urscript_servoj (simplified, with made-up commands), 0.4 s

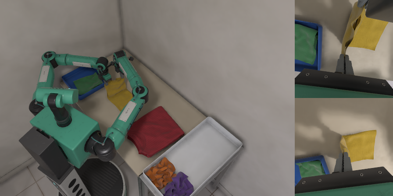R joints 95 -2 -90 58 -86 93 78, 675 94 171, -1 0 -100, -30 -95 1, 2. L joints 96 39 -91 107 -85 92 -130, 552 152 171, 0 0 -100, -31 -95 0, 2. Torso joints 595. Base. Camera -299 -758 1543, 52 33 -79, 54 -84 0
right: servoj([1.6498, -0.0363, -1.5708, 1.0052, -1.5001, 1.6147, 1.3529])
right: rq_move(250)
left: servoj([1.6778, 0.6819, -1.5801, 1.8743, -1.4809, 1.6035, -2.2602])
left: rq_move(250)
set_torso([0.595])
set_base([0.000, 0.000, 0.0000])

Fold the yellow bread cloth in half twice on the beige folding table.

right: servoj([1.6211, -0.1981, -1.5912, 0.7619, -1.5166, 1.5840, 1.2695])
right: rq_move(241)
left: servoj([1.6414, 0.7745, -1.5940, 1.8554, -1.5230, 1.5849, -2.3725])
left: rq_move(255)
set_torso([0.599])
set_base([0.000, 0.000, -0.0002])
